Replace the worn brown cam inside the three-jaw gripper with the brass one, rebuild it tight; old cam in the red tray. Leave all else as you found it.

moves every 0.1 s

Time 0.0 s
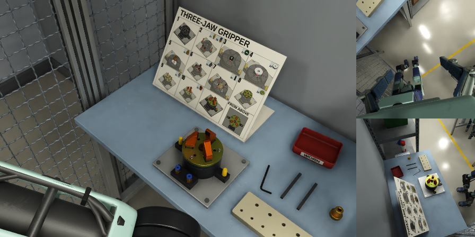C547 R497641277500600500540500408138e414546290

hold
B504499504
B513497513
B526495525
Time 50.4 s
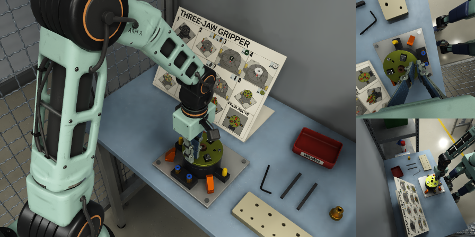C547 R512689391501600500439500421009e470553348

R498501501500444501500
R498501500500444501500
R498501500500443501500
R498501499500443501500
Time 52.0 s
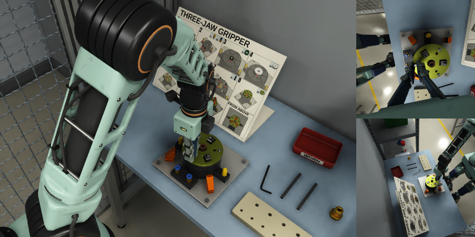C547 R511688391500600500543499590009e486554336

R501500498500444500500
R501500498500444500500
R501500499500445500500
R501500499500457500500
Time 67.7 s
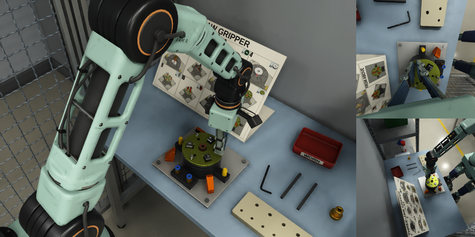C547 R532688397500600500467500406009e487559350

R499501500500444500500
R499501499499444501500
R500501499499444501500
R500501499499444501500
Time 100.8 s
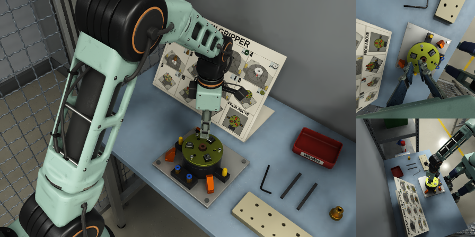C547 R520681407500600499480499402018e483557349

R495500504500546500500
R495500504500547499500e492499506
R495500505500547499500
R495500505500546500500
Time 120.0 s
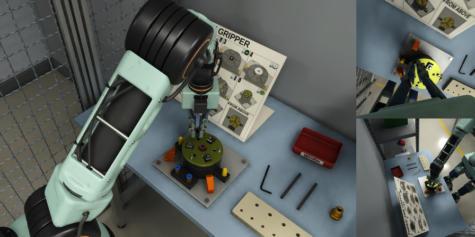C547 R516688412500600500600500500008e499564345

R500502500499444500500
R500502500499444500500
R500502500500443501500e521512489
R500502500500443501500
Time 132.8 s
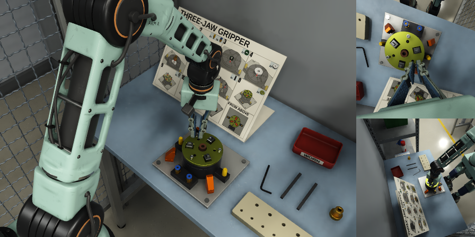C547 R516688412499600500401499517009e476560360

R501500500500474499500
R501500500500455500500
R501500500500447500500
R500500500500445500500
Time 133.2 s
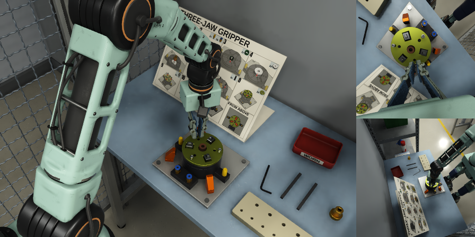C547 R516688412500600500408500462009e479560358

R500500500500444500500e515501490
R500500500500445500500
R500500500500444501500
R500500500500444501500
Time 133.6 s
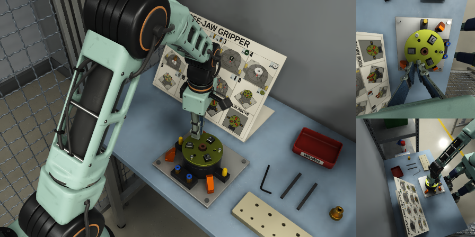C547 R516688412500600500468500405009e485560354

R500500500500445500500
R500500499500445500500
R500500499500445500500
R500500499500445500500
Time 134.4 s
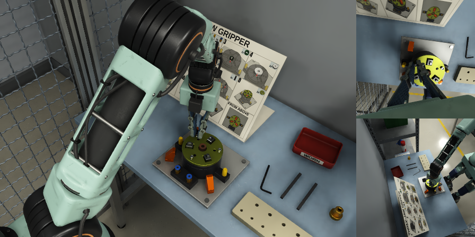C547 R516688412500600500597500477009e496563347

R500500499500445500500
R500500499500445500500
R501500499500445500500e519509489
R501500499500445500500
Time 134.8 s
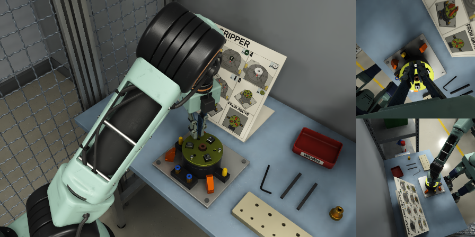C547 R515688412501600500582499557009e503566342

R500500499499445500500
R500500499499445500500
R500500499500445501500
R501500499500444501500
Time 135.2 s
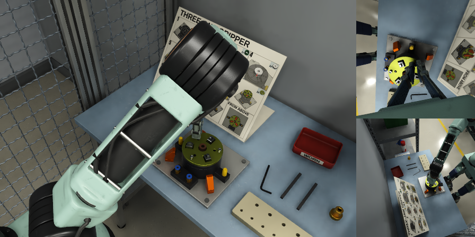C547 R515688412500600500513500599009e510570338

R500500500500445500500e519516490
R500500500500450500500
R500500500500470500500
R500500500500490500500
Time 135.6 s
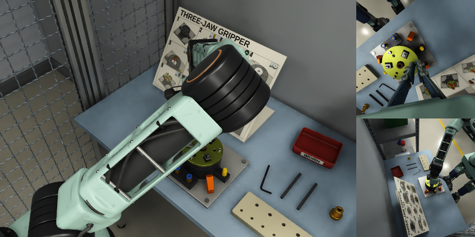C547 R516688412500600500449500586009e517576335

hold
hold
R500499500
hold
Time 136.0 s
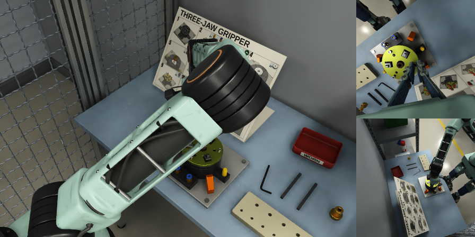C547 R515688412500600500448500585009e517576335

R500499500
R500499500
hold
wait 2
R500501500
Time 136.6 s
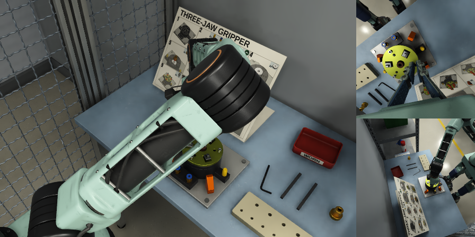C547 R516688412500600500448500585009e517575335

R501502500500500500509
hold
hold
hold
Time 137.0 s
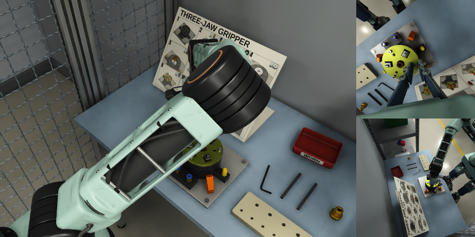C547 R516688412500600500448500585018e517576335

R500499500
R500492500
R500484501500501500500
R500482500500505500500
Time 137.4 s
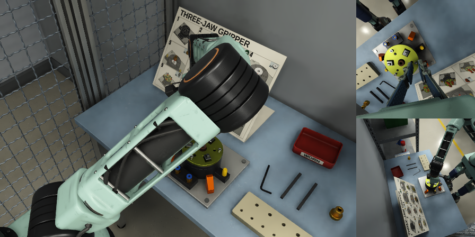C547 R516684412500600500449500586018e516574334

R500486499500511500540
R500492497500523500540
R501497495500535500540
R501500494500542500540
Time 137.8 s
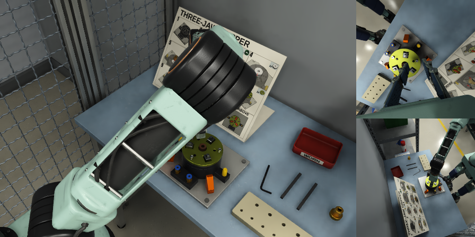C547 R516681410500600500487500599051e511569333

R502500494500546500540
R502500493500548500540e486489502
R502500493500548500540
R502500493500548500540
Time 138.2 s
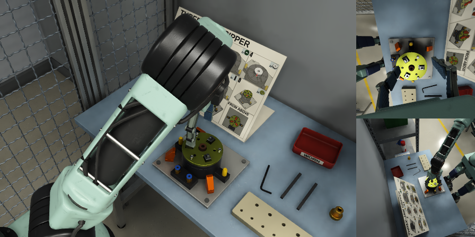C547 R517681407500600500556500583108e504564334

R502500494500548500534
R502500494500547500500
R502500493500548500500
R502500492500547500500
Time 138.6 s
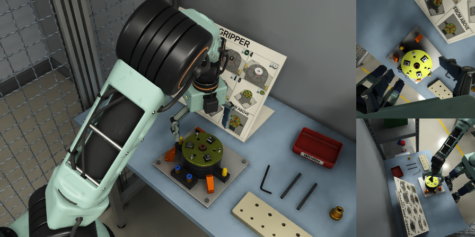C547 R518681405500600500597500524134e497560336

R502500493500547500500
R502500494500547500500
R502500494500545500500e492496502
R502500494500538500500
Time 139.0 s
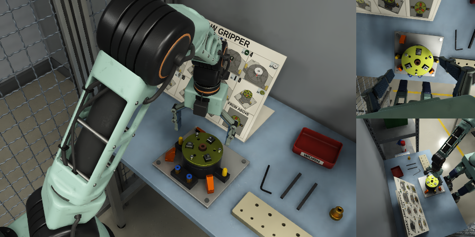C547 R519681402501600500591499457134e492557338

R502502494500531500500
R500510497500522500500
R499518498500513500500
R500522498500506500500
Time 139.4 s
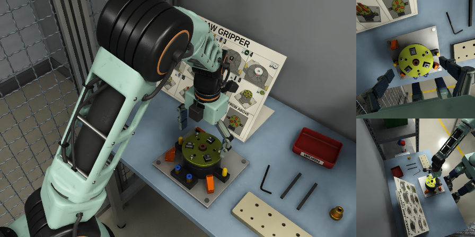C547 R519686400500600500574500433134e491557340

R500521499500502500500
R500516500
R500509500
R501505500
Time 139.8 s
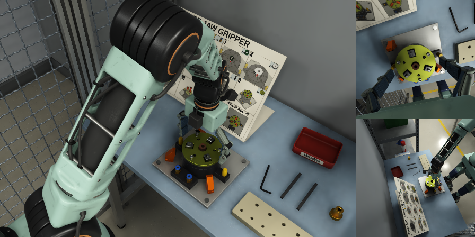C547 R519692400500600500574500432134e494560343

R501503500
R500503501
R500502500500500500466
R500501500
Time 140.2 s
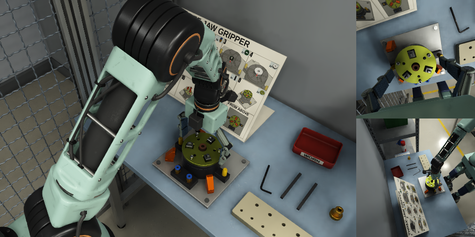C547 R519693400500600500574500432132e495561343

hold
hold
hold
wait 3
R500499500
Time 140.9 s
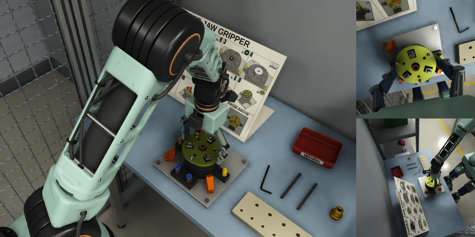C547 R519693400500600500574500432118e495561343

R499497500
R500495500
R500494500
R501494500
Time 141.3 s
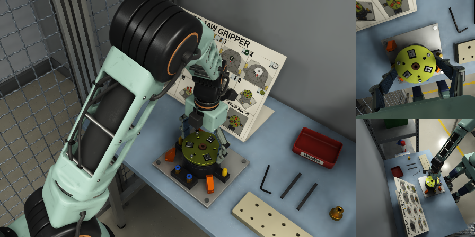C547 R519692400500600500574500432118e494560343

R501493500
R500494500
hold
hold
hold
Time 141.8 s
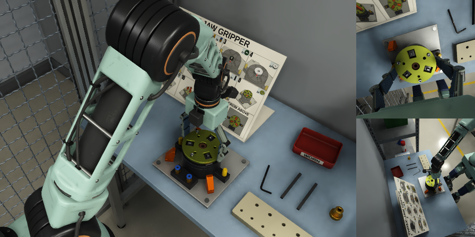C547 R519690400500600500574500432118e493559342

R499489499
R499479500
R496474503
R491477507
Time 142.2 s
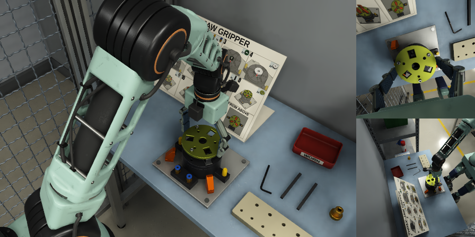C547 R518683400500600500574500432118e489556339

R479485516
R466493525
R457498532
R452499535
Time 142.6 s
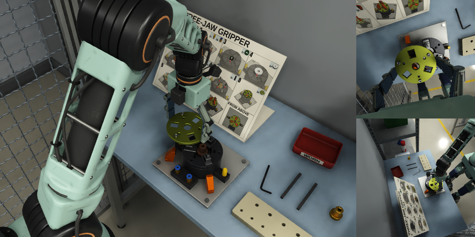C547 R506679410501600499573499432118e485556344

R450500537e494506522
R452500537
R453500536
R453501534
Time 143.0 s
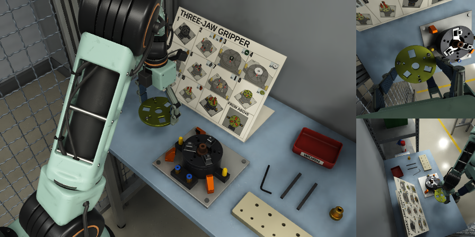C547 R484679426501600499574499432118e481559354

R460509527
R471519520
R484533510
R493544503
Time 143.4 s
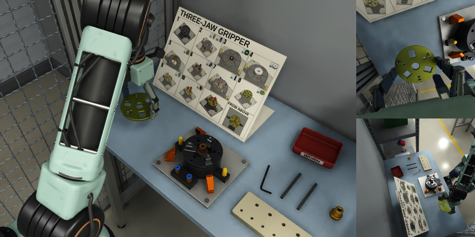C547 R471687436501600499574499432118e478565366

R498548500
R499544500
R500536500
R500526499e505514512
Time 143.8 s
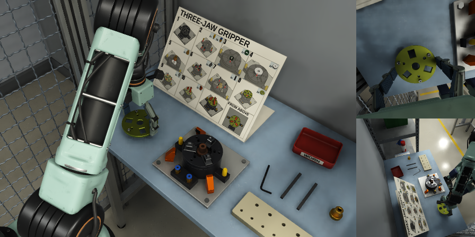C547 R470707436500600499574499432118e480574376

R500515499e505509507
R501507500e502504503
R500503500e500503502
R500503500e500502501
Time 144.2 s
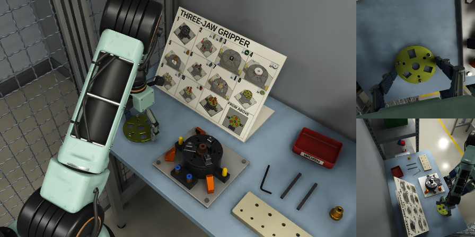C547 R470712436500600500574500432118e481577378

Re500501501
R500500499
hold
hold
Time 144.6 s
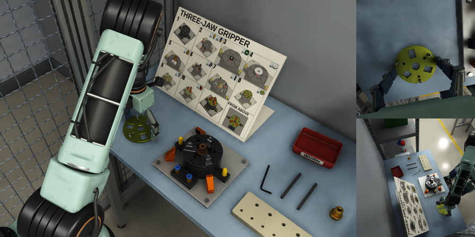C547 R470712436500600500574500432118e481577378

hold
R500501500500500500516
hold
hold
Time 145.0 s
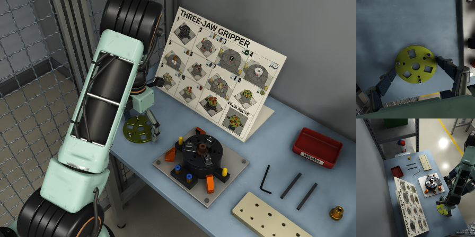C547 R470713436500600500574500432132e481577378

hold
R500498500
R500490500
R500479500
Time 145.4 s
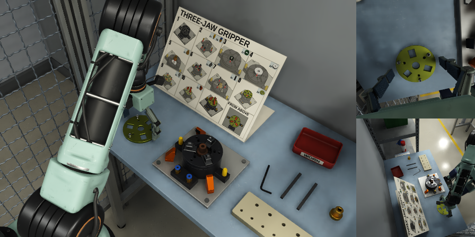C547 R470709436500600500574500432134e481576377

R500463500
R501452500
R504450498
R509455495500500499460
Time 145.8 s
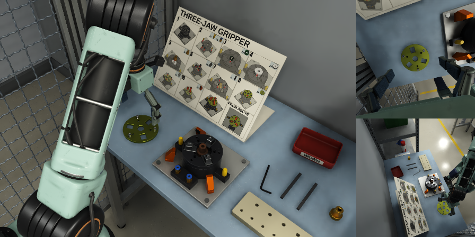C547 R471690435501600501574500432134e479566367

R520467487502500498460
R531479478503500497460
R542490471504500497460
R548496468504500496460
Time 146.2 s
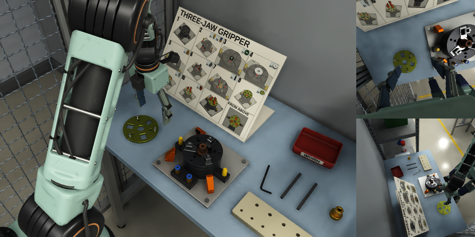C547 R486682425505600506574500432089e478558354

R550498465505500495460
R549498464505500494460
R546498465505500495460
R545498467504500495500e501493474
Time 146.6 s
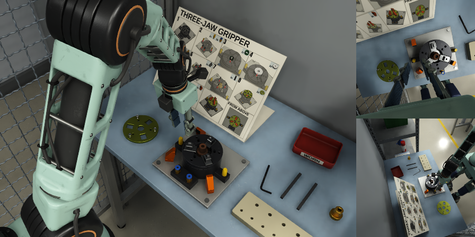C547 R507681410512598514574500433031e478552340

R539499472504500495500
R532500478503500496500
R522504485502500498500
R513508492501500499500
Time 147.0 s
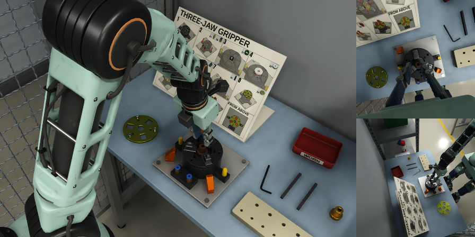C547 R519682401517597519574500433027e479551333

R506511497
R501510499
R500506499
hold
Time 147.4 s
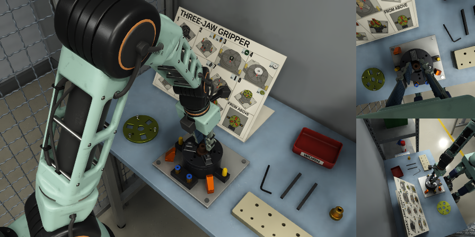C547 R520685400517597519574500433027e481552335

hold
hold
R500501501
R500502501
R500503500
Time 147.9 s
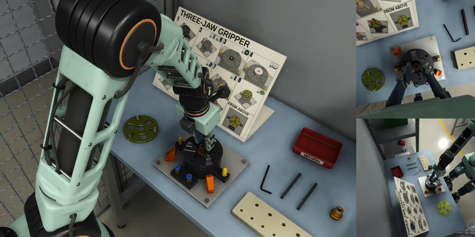C547 R520686401517597519574500433027e481552335

R500503500
R500504500
R500504500
R499504500
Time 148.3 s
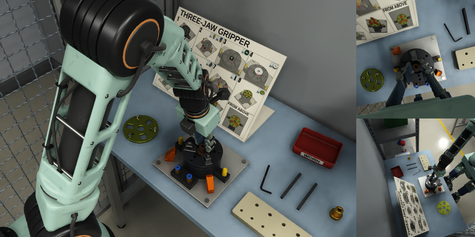C547 R520687401517597519574500433027e482553336

R499504500
R500503500
R500503500
R500502500
